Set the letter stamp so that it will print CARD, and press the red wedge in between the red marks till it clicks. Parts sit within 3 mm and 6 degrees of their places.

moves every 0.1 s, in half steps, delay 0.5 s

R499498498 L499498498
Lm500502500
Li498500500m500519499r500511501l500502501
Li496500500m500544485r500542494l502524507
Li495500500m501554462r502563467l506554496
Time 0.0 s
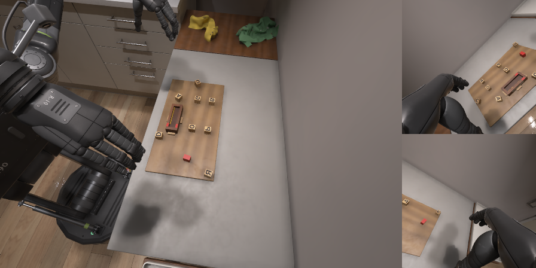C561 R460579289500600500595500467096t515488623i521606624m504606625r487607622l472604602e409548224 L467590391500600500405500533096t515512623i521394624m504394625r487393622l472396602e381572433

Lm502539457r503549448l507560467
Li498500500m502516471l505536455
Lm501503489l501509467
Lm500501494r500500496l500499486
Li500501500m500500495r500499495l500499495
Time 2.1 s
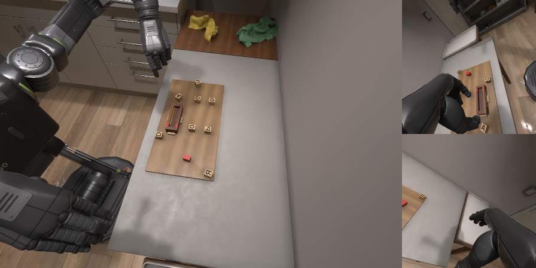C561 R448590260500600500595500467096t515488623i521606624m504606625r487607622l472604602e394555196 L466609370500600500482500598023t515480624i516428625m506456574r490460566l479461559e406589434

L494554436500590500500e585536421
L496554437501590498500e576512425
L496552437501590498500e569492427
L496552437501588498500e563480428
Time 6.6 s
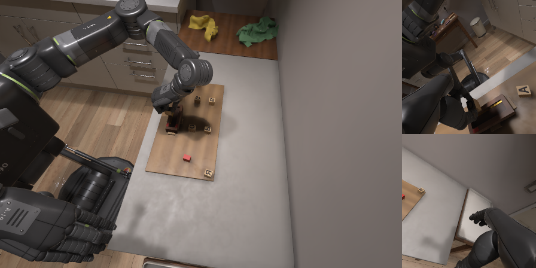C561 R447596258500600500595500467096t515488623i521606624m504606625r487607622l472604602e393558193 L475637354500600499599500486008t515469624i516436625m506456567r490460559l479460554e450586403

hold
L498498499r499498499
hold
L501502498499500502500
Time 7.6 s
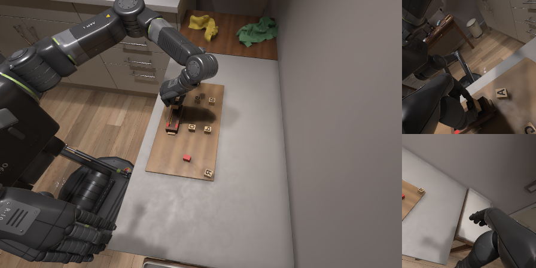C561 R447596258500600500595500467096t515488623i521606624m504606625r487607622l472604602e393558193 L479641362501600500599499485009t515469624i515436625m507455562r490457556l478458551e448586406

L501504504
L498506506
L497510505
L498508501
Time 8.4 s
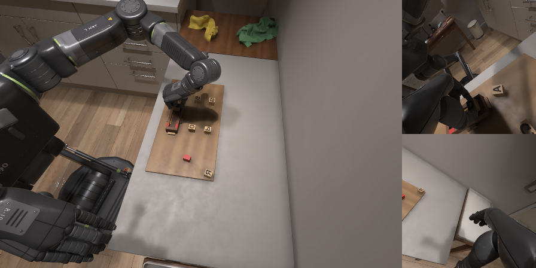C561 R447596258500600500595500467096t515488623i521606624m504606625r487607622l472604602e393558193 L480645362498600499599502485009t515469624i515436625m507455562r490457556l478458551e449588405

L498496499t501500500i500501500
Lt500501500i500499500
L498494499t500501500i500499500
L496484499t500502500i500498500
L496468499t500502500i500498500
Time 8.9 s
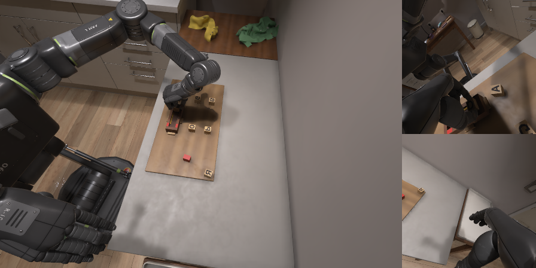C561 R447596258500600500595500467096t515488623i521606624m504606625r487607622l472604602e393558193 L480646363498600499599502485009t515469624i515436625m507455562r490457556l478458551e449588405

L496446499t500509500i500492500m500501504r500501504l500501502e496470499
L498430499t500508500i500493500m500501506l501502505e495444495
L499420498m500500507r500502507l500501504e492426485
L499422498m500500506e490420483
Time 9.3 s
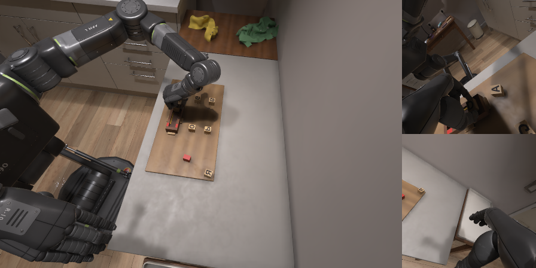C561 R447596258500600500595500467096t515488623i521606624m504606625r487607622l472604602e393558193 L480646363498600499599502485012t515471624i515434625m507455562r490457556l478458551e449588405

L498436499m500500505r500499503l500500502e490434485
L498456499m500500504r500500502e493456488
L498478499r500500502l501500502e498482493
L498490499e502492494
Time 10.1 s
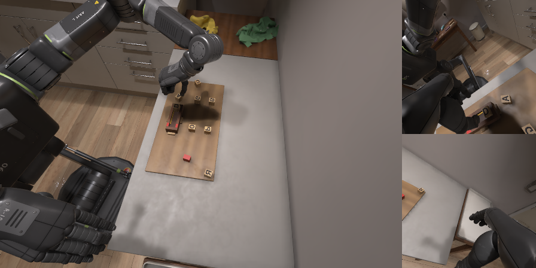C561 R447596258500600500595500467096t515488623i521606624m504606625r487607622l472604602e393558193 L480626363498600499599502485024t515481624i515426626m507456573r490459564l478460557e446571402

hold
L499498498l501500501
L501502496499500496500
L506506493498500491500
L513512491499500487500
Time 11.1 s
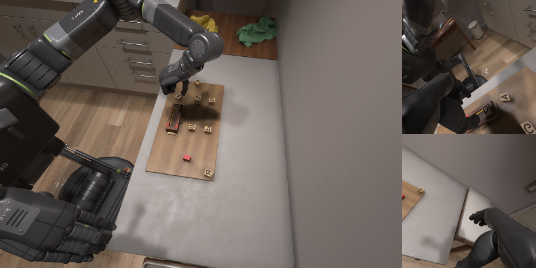C561 R447596258500600500595500467096t515488623i521606624m504606625r487607622l472604602e393558193 L481626362501600498599499485025t515481624i515426626m507456574r490460566l479461560e446570402

L554524467494510461500
L560520460491512456500
L566518456490514454500
L570510448487518449500
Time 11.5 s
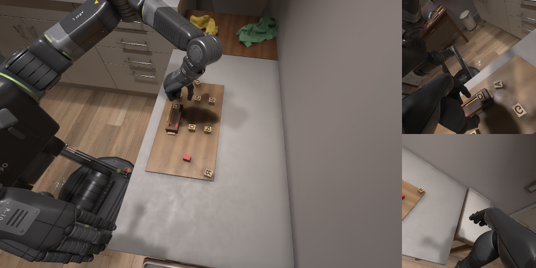C561 R447596258500600500595500467096t515488623i521606624m504606625r487607622l472604602e393558193 L486630360513599497598487483025t515481624i515426626m507456574r490460566l479461560e447571402

L574502439486522444500
L577492428483526441500e506504493
L576480417481530439500e506502491
L571468407477536438500
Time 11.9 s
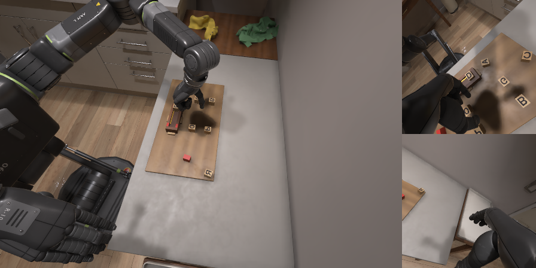C561 R447596258500600500595500467096t515488623i521606624m504606625r487607622l472604602e393558193 L499635352539592490589460479025t515481624i515426626m507456574r490460566l479461560e448572400

L562454394476542436500
L550440385474546433500
L535426377473550431500
L522410371472554428500
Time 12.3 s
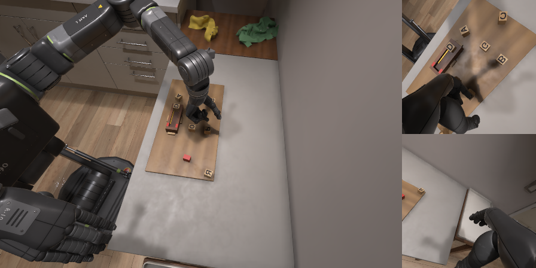C561 R447596258500600500595500467096t515488623i521606624m504606625r487607622l472604602e393558193 L515635340565571474566430473025t515481624i515426626m507456574r490460566l479461560e449573399

L509398374472554426500
L494396384474552427500e510512492
Re496496499 L481400402477550430500e508512492
L466408412483552433500e509514490
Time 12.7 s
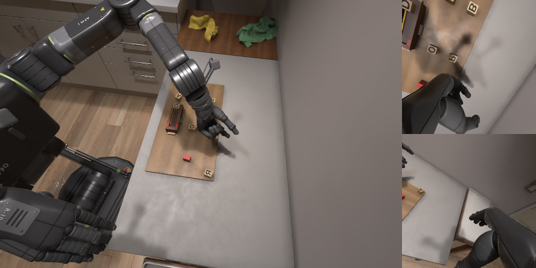C561 R447596258500600500595500467096t515488623i521606624m504606625r487607622l472604602e393558193 L527625319577534446523406474025t515481624i515426626m507456574r490460566l479461560e451575398

L451416419486552436500e509516490
L436432423491554442500e511520489
L424446428497556443500e509514490
L417466438502554447500
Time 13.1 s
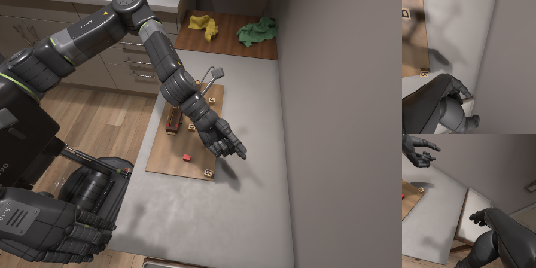C561 R447596258500600500595500467096t515488623i521606624m504606625r487607622l472604602e393558193 L528605295559490420472404491025t515481624i515426626m507456574r490460566l479461560e453577396

L416478449508552448500
L422494458515546450500e510512484
L433506465519542451500e508502486
L441520472525538453500e509502484
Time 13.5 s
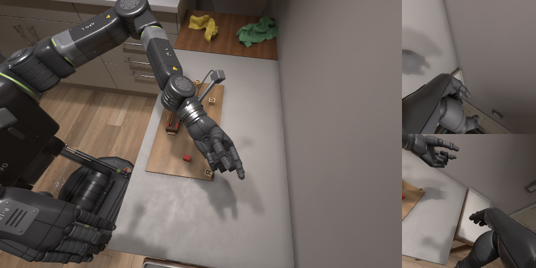C561 R447596258500600500595500467096t515488623i521606624m504606625r487607622l472604602e393557193 L517590279519466408437423515025t515481624i515426626m507456574r490460566l479461560e454580394

L446528477529536452500e506498485
L452542485535534455500e509502482
L455548490537532456500e506496485
L459558499541532455500e506496487
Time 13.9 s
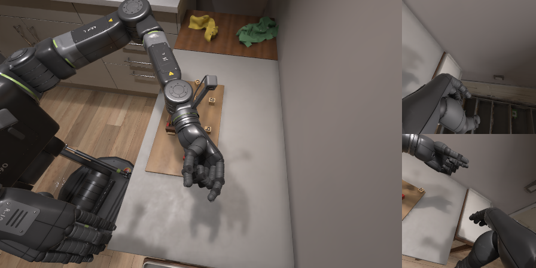C561 R447596258500600500595500467096t515488623i521606624m504606625r487607622l472604602e393558193 L501587269478472407424445534025t515481624i515426626m507456574r490460566l479461560e456582392

L465560507544530454500e506498487
L471566515547528455500e506498485
L484566523549524457500e503492488
L496562530549522457500e504492486
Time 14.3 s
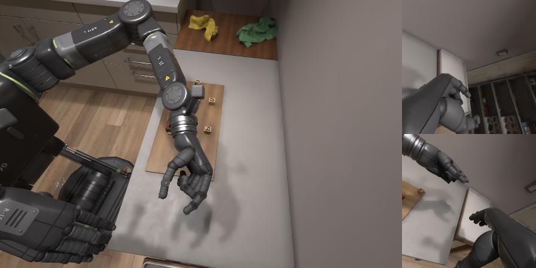C561 R447596258500600500595500467096t515488623i521606624m504606625r487607622l472604602e393557193 L490594266452501412419461544025t515481624i515426626m507456574r490460566l479461560e457582389

L509558536549518457500e503492488
L521550539546512459500e503494490
L528542541546508461500e503494490
L534532542543504464500e503494490
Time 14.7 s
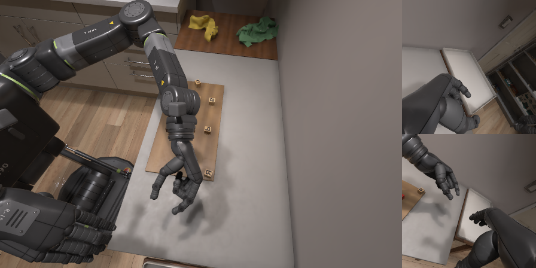C561 R447596258500600500595500467096t515488623i521606624m504606625r487607622l472604602e393558193 L484607267442535426418471550025t515481624i515426626m507456574r490460566l479461560e458581387

L538526543540502465500e502496492
L540518542536498466500e503496490
L543510541534498468500e503496490
L540504538531496471500e503494488
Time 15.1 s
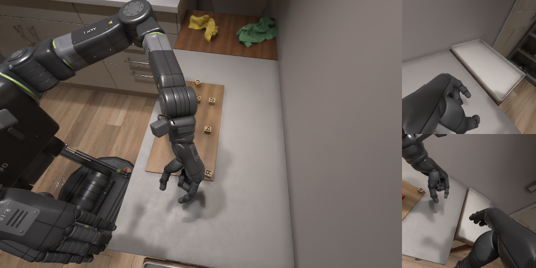C561 R447596258500600500595500467096t515488623i521606624m504606625r487607622l472604602e393558193 L487621276451573452417478551025t515481624i515426626m507456574r490460566l479461560e459580385

L538500535528494472500e502496492
L535494530523494475500e503496490
L532490527521494477500e502498494
L526490526518494480500
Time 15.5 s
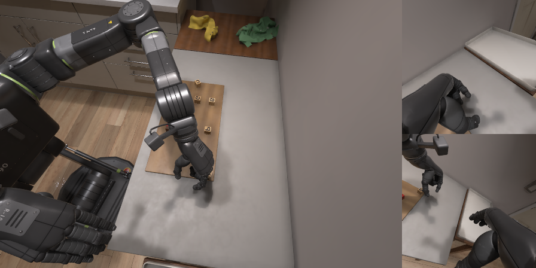C561 R447596258500600500595500467096t515488623i521606624m504606625r487607622l472604602e393557193 L495627285470592474413485547025t515481624i515426626m507456574r490460566l479461560e459579383

L523490521515494483500
L518490517512496487500
L513492512509498490500e501500498
L506494508506498493500e502508499
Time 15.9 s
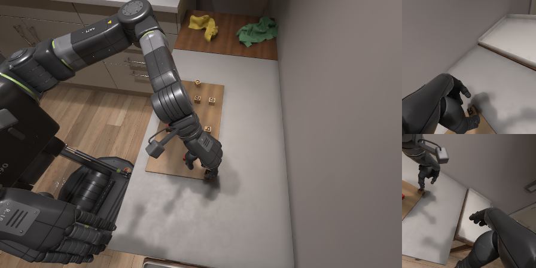C561 R447596258500600500595500467096t515488623i521606624m504606625r487607622l472604602e393558193 L504627292487599489410493542025t515481624i515426626m507456574r490460566l479461560e459578382

L503496505e502508499
Le500500500
hold
hold
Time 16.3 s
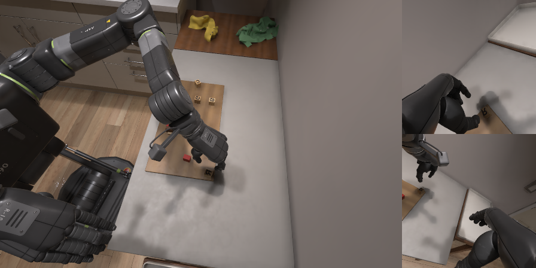C561 R447596258500600500595500467096t515488623i521606624m504606625r487607622l472604602e393558193 L508626296497600498408498539025t515481624i515426626m507456574r490460566l479461560e459577381

hold
L498506499
L498520499
L498544499
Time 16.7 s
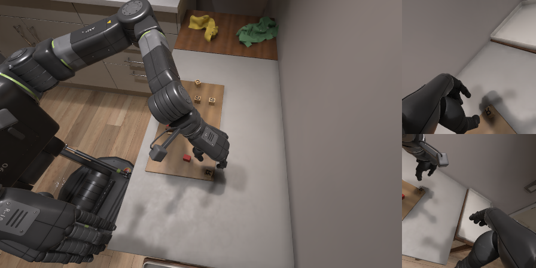C561 R447596258500600500595500467096t515488623i521606624m504606625r487607622l472604602e393557193 L510625297500600500407500538025t515481624i515426626m507456574r490460566l479461560e460578381

L498562499
L498572499
L498570499
L498556501
L498536501
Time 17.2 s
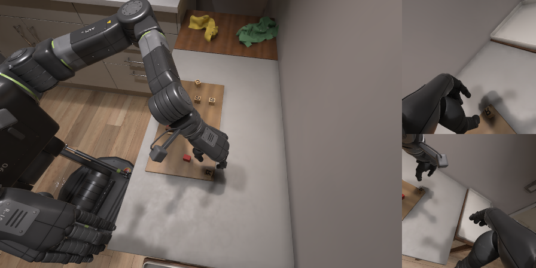C561 R447596258500600500595500467096t515488623i521606624m504606625r487607622l472604602e393557193 L510627297500600500408500538025t515481624i515426626m507456574r490460566l479461560e460578381

L498516499
hold
hold
hold
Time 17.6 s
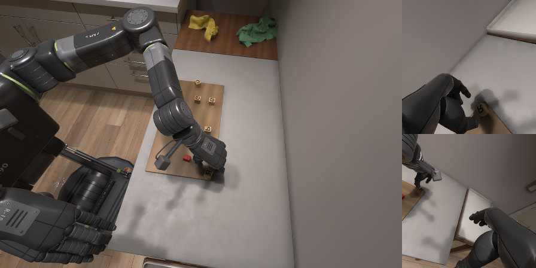C561 R447596258500600500595500467096t515488623i521606624m504606625r487607622l472604602e393558193 L510640297500600500408500538025t515481624i515426626m507456574r490460566l479461560e461584381

L498514499t500497500i500503500
L498528501t500495500i500505500
L498530501500502500500t500495500i500505500
L498514499t500496500i500506500
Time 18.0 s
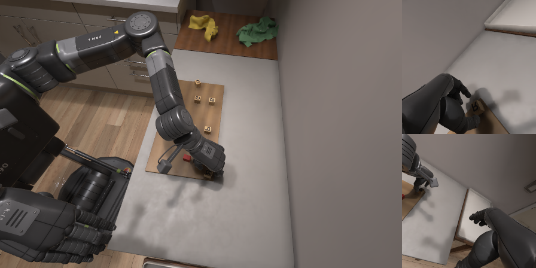C561 R447596258500600500595500467096t515488623i521606624m504606625r487607622l472604602e393557193 L510645297500600500408500538025t515481624i515426626m507456574r490460566l479461560e461586381

L498504499t500496500i500506500
Lt500496500i500506500
Lt500496500i500506500
Lt500495500
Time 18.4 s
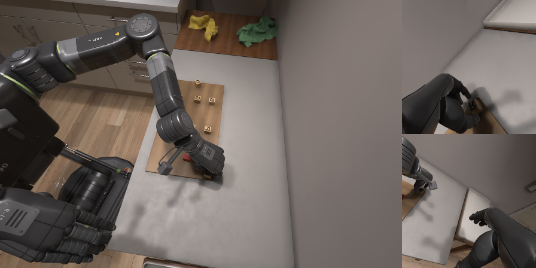C561 R447596258500600500595500467096t515488623i521606624m504606625r487607622l472604602e393558193 L510648297500600500408500538019t515477624i515429626m507456574r490460566l479461560e461587381

Lt500494499i501508498m500500499r500500499l500500499
L498496499t501486496i502515495m500500497r500500497l500500497
L498484499t502480493i504520492
L498468501501498498500m500500497r500500497l501500497
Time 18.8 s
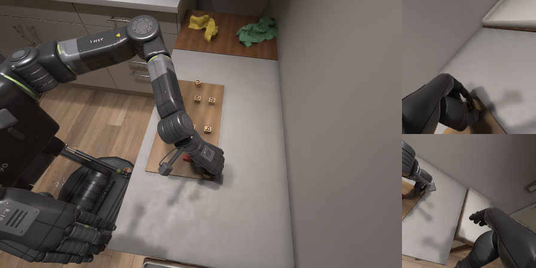C561 R447596258500600500595500467096t515488623i521606624m504606625r487607622l472604602e393558193 L510650297500600500408500539012t515473625i515436626m507456574r490460566l479461560e462589381

L497446505501492498500t502478493i503521492m500500497r500500497
L493434511500484500500m500500497r500500497l501499498
L486440521500464500500m500500497r500500497l500499498
L478460536500440500500e497470495
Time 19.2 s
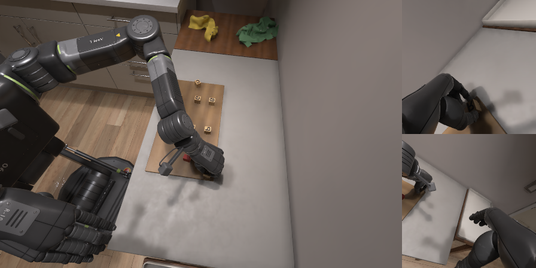C561 R447596258500600500595500467096t515488623i521606624m504606625r487607622l472604602e393558193 L510650297500600500408500539010t515472625i515438626m507456572r490460564l479461558e462589381

L471482548500418500500t502479493m500500497r500499497l500500498e499472487
L468492558500404500500
L465496561500398500500m500500497l500499498
L462500564502396501500
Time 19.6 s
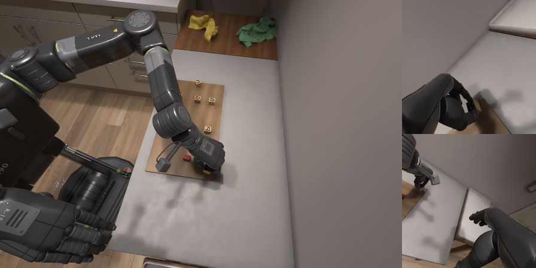C561 R447596258500600500595500467096t515488623i521606624m504606625r487607622l472604602e393557193 L509640298500600500405500532009t515471624i515438625m507456569r490460561l479460555e461585382

L464500563501396502500m500499498r500499499e504478468
L464500563501396502500e498456468
Re500500500 L464498563501394502500e491434464
L464498565502396501500r499499499l500499499e489444470
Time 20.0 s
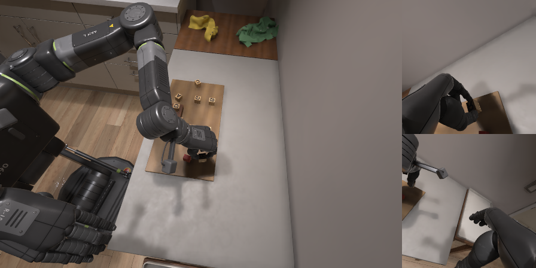C561 R447596258500600500595500467096t515488623i521606624m504606625r487607622l472604602e393558193 L504636308501600499402500480009t515471624i515438625m507456565r490460558l479460553e460580381

L464496563502396501500e488454482
L464498565501396502500e493478496
L464498565499394502500e494494513
L466498565499394502500e497510528
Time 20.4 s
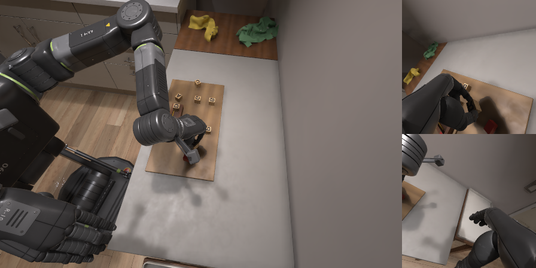C561 R447596258500600500595500467096t515488623i521606624m504606625r487607622l472604602e393558193 L498637320500600499436499423010t515471624i515438625m507455563r490459557l478459552e461576376

L466498565500396500500e492514544
L464498563499396502500e488514553
L462500564499396502500
L464500563499396502500
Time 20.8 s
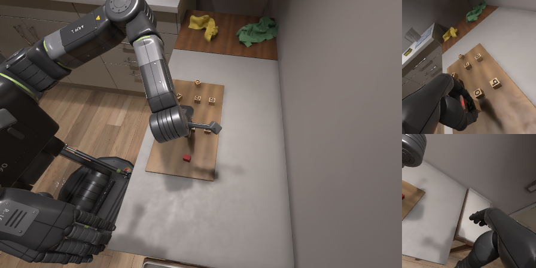C561 R447596258500600500595500467096t515488623i521606624m504606625r487607622l472604602e393557193 L491637332500600500499500400010t515471624i515438625m507455563r490458556l478458551e459567373

L467502560500402500500
L471502552500412500500
L475504539500436500500
L483506524500458500500
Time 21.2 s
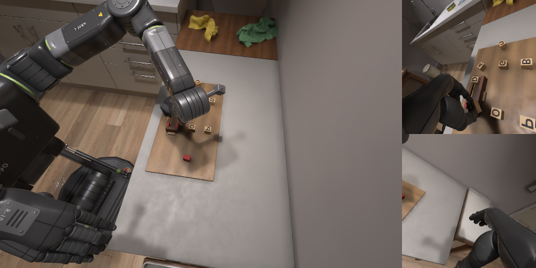C561 R447596258500600500595500467096t515488623i521606624m504606625r487607622l472604602e393557193 L485637344500600499562499422010t515471624i515438625m507455563r490458556l478458551e457569381

L491504510500480500500
L495500503499492502500
hold
hold
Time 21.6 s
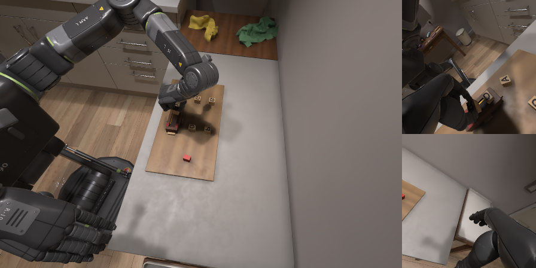C561 R447596258500600500595500467096t515488623i521606624m504606625r487607622l472604602e393557193 L479637355501600500596499472010t515471624i515438625m507455563r490458556l478458551e451572395

hold
L500510500
L500524500
L501528498
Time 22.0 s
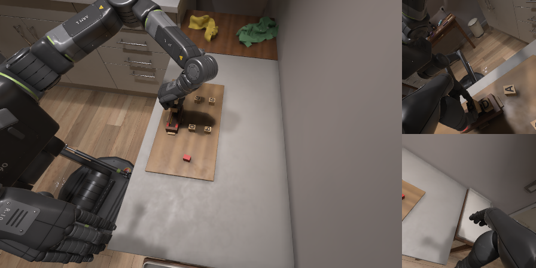C561 R447596258500600500595500467096t515488623i521606624m504606625r487607622l472604602e393557193 L478638357500600499599500485010t515471624i515438625m507455563r490458556l478458551e449574401

L501522498
L501510498
L500504500
L499502502
L498506506
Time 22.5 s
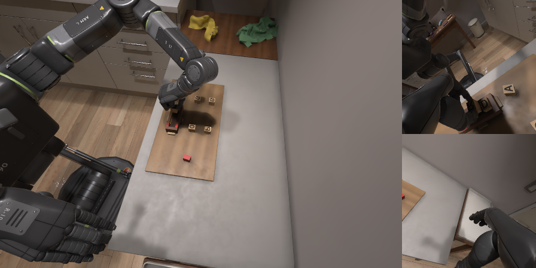C561 R447596258500600500595500467096t515488623i521606624m504606625r487607622l472604602e393557193 L478641357500600499599500485010t515471624i515438625m507455563r490458556l478458551e449575400

L498508506
L499510504
hold
hold
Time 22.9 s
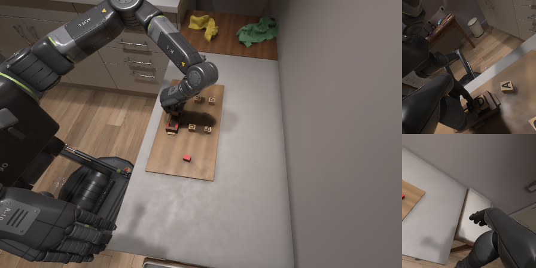C561 R447596258500600500595500467096t515488623i521606624m504606625r487607622l472604602e393557193 L479644357500600499599500485010t515471624i515438625m507455563r490458556l478458551e450576400

hold
Lt502484496i503516495r500499500
L498498499t501495499i501505499
Lt500501500i500499500r500501500
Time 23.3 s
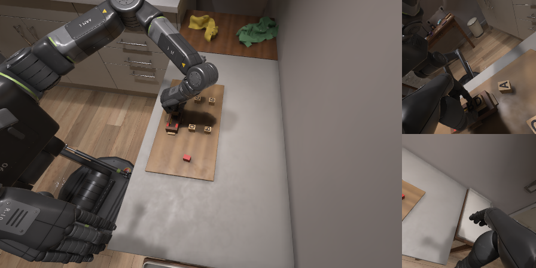C561 R447596258500600500595500467096t515488623i521606624m504606625r487607622l472604602e393557193 L479646358500600499599500485010t515471624i515438625m507455563r490458556l478458551e450577400

L498494499t500501500r500501500
L498486499t500502500i500499500
L498474501500502500500t500502500i500498500
L497466503500514500500t500505500i500493500m500500502r500500501l500501501
L497464510500530500500t501508500i500491500m500499504r500501504l501503503
L500476516500556500500t501505500m500502507l501503504
L501488525500578500500m499502508r500501506l501501505
